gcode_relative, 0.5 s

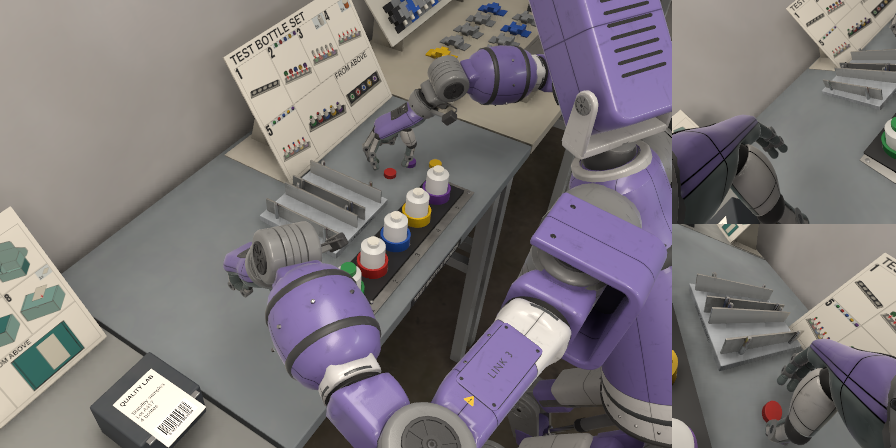R 536 -167 42, 0 0 -100, 82 57 0, 46, tips 15 17 124, 24 77 126, 6 77 125, -10 40 66. L 450 345 152, 0 0 -100, -96 27 0, 80, tips 15 1 124, 24 -94 126, 6 -94 125, -10 -40 66. Base. Camera -17 792 922, 42 -58 -70, -81 -58 -1

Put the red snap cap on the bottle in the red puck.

T1 G91 G1 X1.5 Y-2.6 Z-8.2 A0.0 B0.0 C0.0 S46.0
T2 G91 G1 X0.0 Y0.0 Z0.0 A0.0 B0.0 C0.0 S79.1
